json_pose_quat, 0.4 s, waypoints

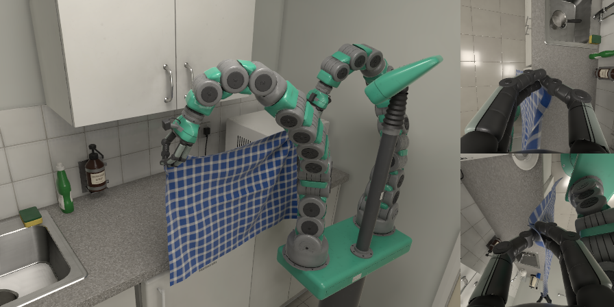R 231 144 431, 22 29 -93, -96 -10 -26, 0, tips 0 -5 146, 12 4 148, -12 5 148. L 147 750 432, 19 41 -89, 97 8 24, 0, tips 0 13 144, 12 6 144, -12 0 146. Camera -706 1106 870, 76 -51 -40, -54 -84 5
{"right": {"position": [0.231, 0.144, 0.431], "rotation": [0.188, -0.740, 0.645, 0.012], "gripper": 0.000, "thumb": [0.000, -0.005, 0.146], "index": [0.012, 0.004, 0.148], "middle": [-0.012, 0.005, 0.148]}, "left": {"position": [0.147, 0.750, 0.432], "rotation": [0.067, -0.639, -0.733, -0.223], "gripper": 0.000, "thumb": [0.000, 0.013, 0.144], "index": [0.012, 0.006, 0.144], "middle": [-0.012, 0.000, 0.146]}}

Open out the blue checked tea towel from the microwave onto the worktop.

{"right": {"position": [0.231, 0.144, 0.432], "rotation": [0.188, -0.740, 0.645, 0.013], "thumb": [0.000, 0.014, 0.136], "index": [0.012, -0.011, 0.141], "middle": [-0.012, -0.011, 0.140]}, "left": {"thumb": [0.000, 0.003, 0.140], "index": [0.012, 0.011, 0.141], "middle": [-0.012, 0.010, 0.141]}}
